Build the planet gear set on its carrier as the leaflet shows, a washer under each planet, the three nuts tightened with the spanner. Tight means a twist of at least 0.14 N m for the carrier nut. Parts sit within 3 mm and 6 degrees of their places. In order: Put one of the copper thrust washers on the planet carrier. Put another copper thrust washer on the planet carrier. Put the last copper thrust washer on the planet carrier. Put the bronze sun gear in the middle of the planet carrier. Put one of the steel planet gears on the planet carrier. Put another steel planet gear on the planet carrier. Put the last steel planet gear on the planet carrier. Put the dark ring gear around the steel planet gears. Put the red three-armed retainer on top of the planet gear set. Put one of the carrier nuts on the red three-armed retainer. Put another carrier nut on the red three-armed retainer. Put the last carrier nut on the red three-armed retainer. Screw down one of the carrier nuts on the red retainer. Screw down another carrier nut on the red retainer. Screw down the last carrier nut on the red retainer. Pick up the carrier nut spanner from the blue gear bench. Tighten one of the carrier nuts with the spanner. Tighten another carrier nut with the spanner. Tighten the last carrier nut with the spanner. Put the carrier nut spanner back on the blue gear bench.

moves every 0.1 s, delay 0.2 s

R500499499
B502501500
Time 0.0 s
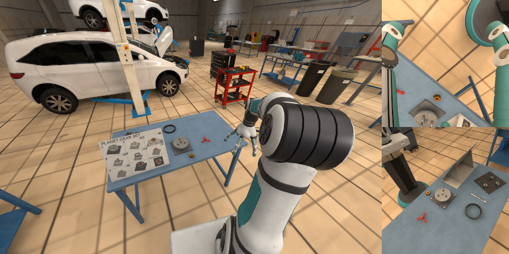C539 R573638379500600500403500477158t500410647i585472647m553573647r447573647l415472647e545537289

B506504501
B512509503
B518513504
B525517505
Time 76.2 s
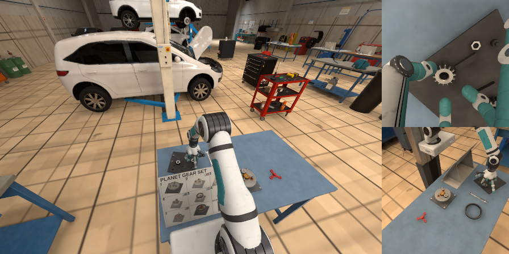C539 R503707407500600500401500513049t500468647i609465633m519527647r481526647l387463629e521572337

R501505500
R502511501
R502514501
R501513500
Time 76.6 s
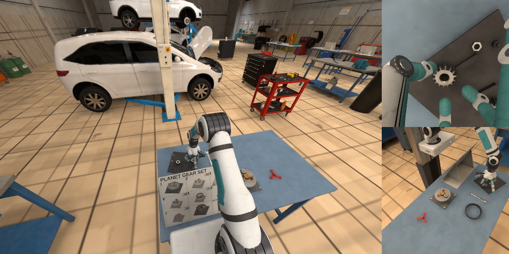C539 R504710407500600500401500513049t500468647i609465633m519527647r481526647l387463629e521574338

R501510499
R501506499
R501502499
hold
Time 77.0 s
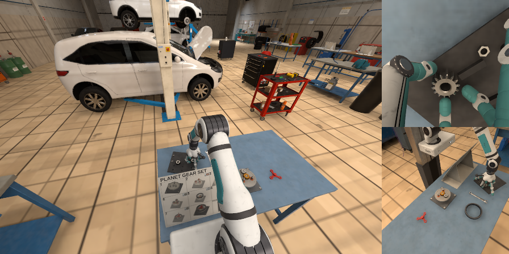C539 R504715407500600500401500513049t500468647i609465633m519527647r481526647l387463629e520576340

hold
Rt500503500m498498500r501498500
Rt500506500m497495500r503496500
Rt500506500m497495500r503496500
Rt500506500m496495500r504496500
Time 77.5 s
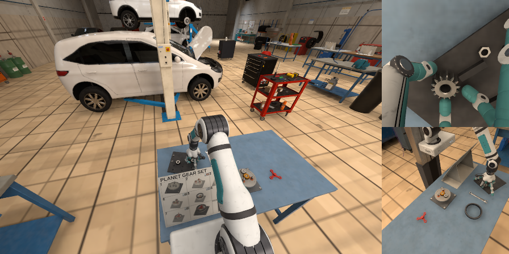C539 R504715407500600500401500513048t500469647i609465633m519526647r481526647l387463629e520577340

Rt500506500m496495500r504496500
Rt500501499m499499499r503495499
R501498500t500504498m498497498r501498499
R501493500t500508496i502499498m496494496r503495497l503501503
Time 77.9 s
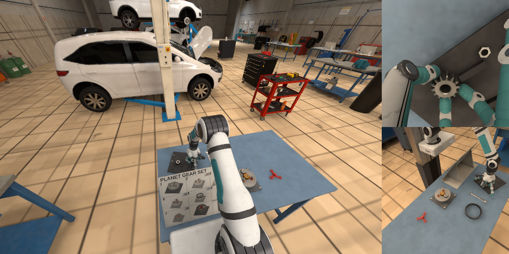C539 R504715407500600500401500513036t500475648i609465633m515522648r485522647l387463629e520577340

R501488499t500511496i498500501m495493497r504494497l506502505
R501487499i495501504r504494497l506502505
R501489499t500509496i495502504l506502505
Rt500510495i497501503m495492496r505493496l506502505
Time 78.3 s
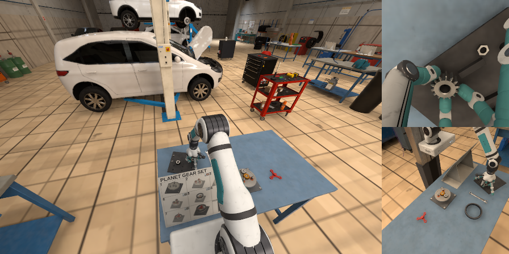C539 R504712407500600500401500513034t500476647i608465634m515521647r485521647l390464631e521575339

R501497500t500511495i498501501r506492496l506502505
Rt500512494m494491495r506491495l506502504
Ri497501502l505502504
R502498499i495502503l504502503
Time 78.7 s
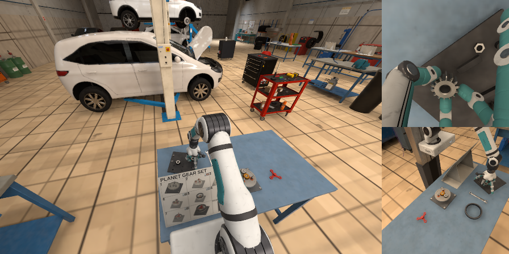C539 R504710407500600500401500513034t500477647i600467640m515521647r485521647l398467638e521574338

R509492495i495502503l504501502
R518486492m495491496l501500500
R532482494500501500500i497501502l501500500
R544482498500502500500i497501502l503501502
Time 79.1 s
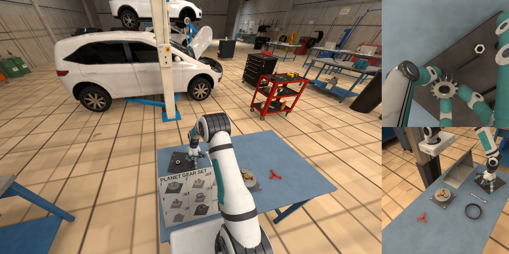C539 R505709407500600500401500513033t500477647i596469642m514521646r486521646l403469642e522572337

R552485502500503500500
R556489504500504500500
R557492505500505500500r504490496l501500500
R556493504500505500500
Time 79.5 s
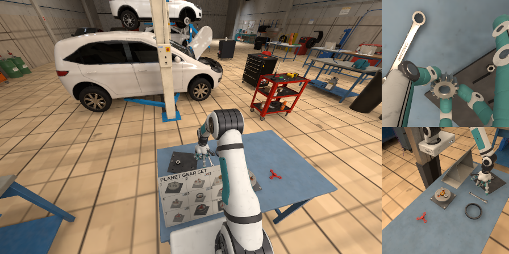C539 R522702406500600500401500515033t500477647i593470644m514520647r486521646l406469643e531566334

R555491500500505499500
R554489494500505499500t500511495i501500499m495494497r507490495l502501501
R550489481500505500500
R545490468500505500500
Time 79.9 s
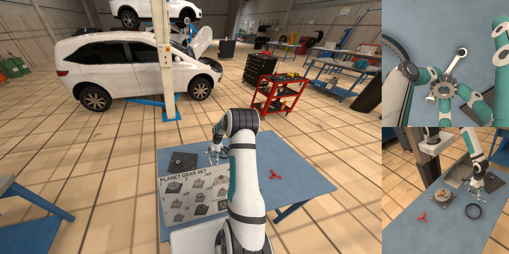C539 R550698407500600500403500524032t500477646i592470644m514518646r484521647l407469643e545565333

R536491458500505499500i498500501m494495497l502501501
R527492452500505499500
R524493449500504499500
R525493448499504500500
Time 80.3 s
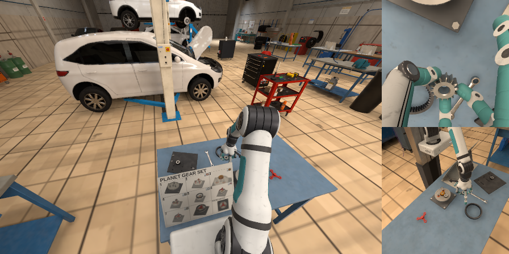C539 R566695395500600500405500530032t500477646i593470644m514519646r484521647l409470645e551559326

R525493449499505500500
R525494452500505500500
R524499463
R521504475
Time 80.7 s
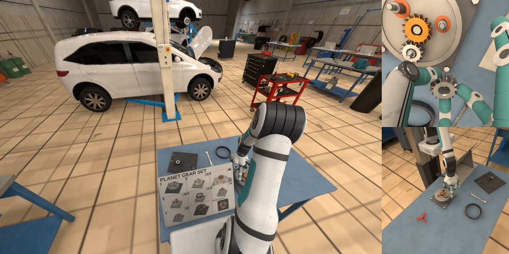C539 R579692371500600501407500538032t500477646i591470645m514519646r484521647l410471645e556548310

R515505486499500499500
R510504493t500510495m494495497r508489494l501500500
hold
R501500499
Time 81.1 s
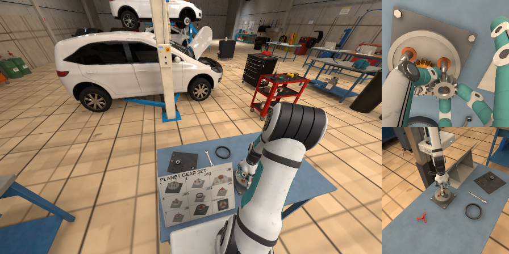C539 R587693361500600501408500539032t500477646i591470645m514519646r484521647l410471645e560548309

hold
Rm493496497
hold
hold
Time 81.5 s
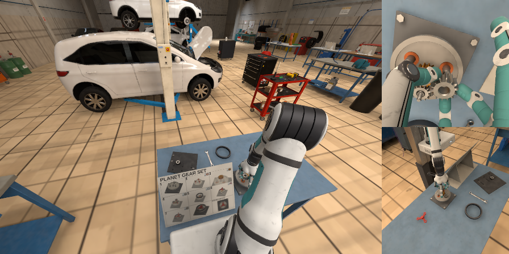C539 R587694361500600500408500539032t500477646i591470645m514519646r484521647l411471645e560548309

R499499499
hold
hold
hold
